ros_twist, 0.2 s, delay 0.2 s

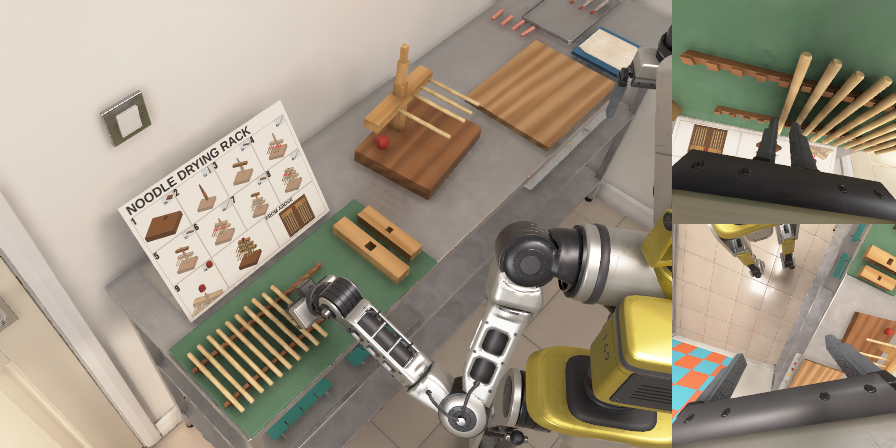R 340 29 445, 0 0 -100, 0 100 0, 110. L 73 613 58, 33 47 -82, -82 57 0, 17. Base. Camera -570 427 1253, 58 10 -81, 17 -99 0

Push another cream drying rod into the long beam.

right_twist: {linear: {x: 0.000, y: 0.000, z: 0.000}, angular: {x: 0.00, y: 0.00, z: 0.00}}
right_gripper: {position: 0.110}
left_twist: {linear: {x: 0.001, y: -0.004, z: -0.037}, angular: {x: 0.00, y: 0.00, z: 0.00}}
left_gripper: {position: 0.017}
cmd_vel: {linear: {x: 0.000, y: 0.000}, angular: {z: 0.00}}
